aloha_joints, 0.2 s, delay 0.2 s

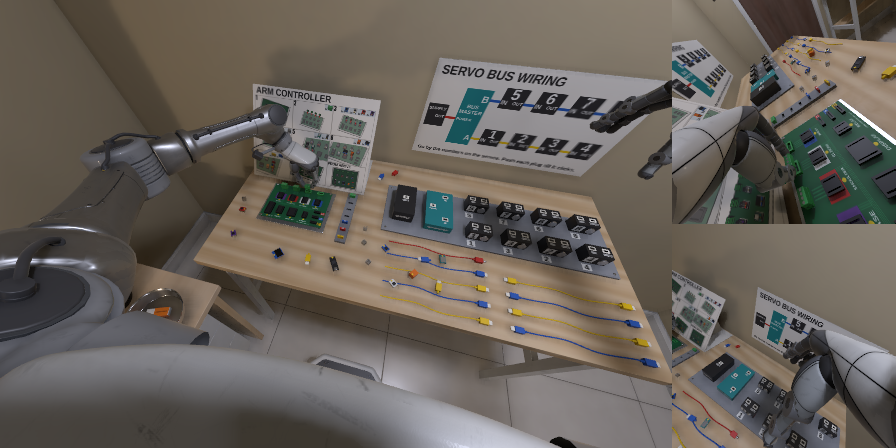R joints 55 94 -44 98 -71 57 -166, 584 -366 389, -5 29 -96, 99 17 0, 104, tips 9 -10 133, 25 112 135, 6 113 135, -11 113 131. L joints 52 51 -55 78 107 -64 -65, 672 255 54, 1 -3 -100, -4 100 -3, 6, tips 16 -34 134, 18 -65 135, 7 -49 68, -11 -47 60. Torso joints 761. Base. Head 14 54. Camera 126 17 650, 56 14 -82, 25 -97 0
[0.914, 0.898, -0.958, 1.364, 1.867, -1.111, -1.131, 0.06, 0.016, -0.034, 0.134, 0.018, -0.065, 0.135, 0.007, -0.049, 0.068, -0.011, -0.047, 0.060, 0.960, 1.641, -0.768, 1.703, -1.235, 1.002, -2.905, 1.00, 0.009, -0.010, 0.133, 0.025, 0.112, 0.135, 0.006, 0.113, 0.135, -0.011, 0.113, 0.131, 0.761, 0.000, 0.000, 0.000, 0.250, 0.950]

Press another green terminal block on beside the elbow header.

[0.910, 0.891, -0.970, 1.362, 1.841, -1.087, -1.094, 0.00, 0.018, -0.050, 0.129, 0.020, -0.049, 0.129, 0.007, -0.048, 0.068, -0.011, -0.046, 0.060, 0.960, 1.641, -0.768, 1.702, -1.235, 1.003, -2.905, 1.00, 0.009, -0.010, 0.133, 0.025, 0.112, 0.135, 0.007, 0.113, 0.135, -0.011, 0.113, 0.131, 0.761, 0.000, 0.000, 0.000, 0.252, 0.949]
